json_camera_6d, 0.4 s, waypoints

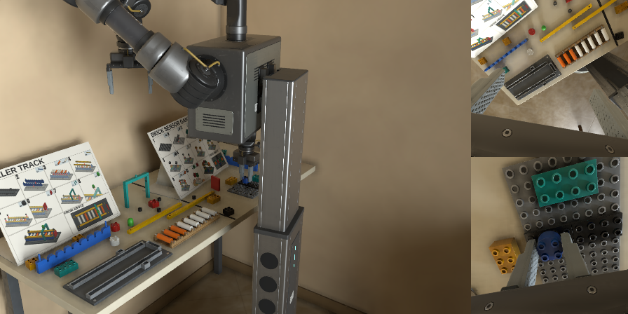R 46 91 2041, -1 93 37, 83 21 -52, 30. L -335 -216 1502, -2 93 36, 99 -3 13, 110. Base. Camera 855, 2 -93 -36
{"right": {"position": [0.046, 0.091, 2.041], "rotation": [0.559, -0.299, 0.773, 0.829, 0.213, -0.517], "gripper": 0.030}, "left": {"position": [-0.335, -0.216, 1.502], "rotation": [-0.135, -0.360, 0.923, 0.991, -0.034, 0.131], "gripper": 0.110}, "base": [0.000, 0.000, 0.000]}

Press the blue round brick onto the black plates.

{"right": {"position": [0.045, 0.102, 2.045], "rotation": [0.559, -0.299, 0.774, 0.829, 0.214, -0.517], "gripper": 0.000}, "left": {"position": [-0.335, -0.216, 1.502], "rotation": [-0.135, -0.361, 0.923, 0.991, -0.034, 0.131], "gripper": 0.110}, "base": [0.000, 0.000, 0.000]}
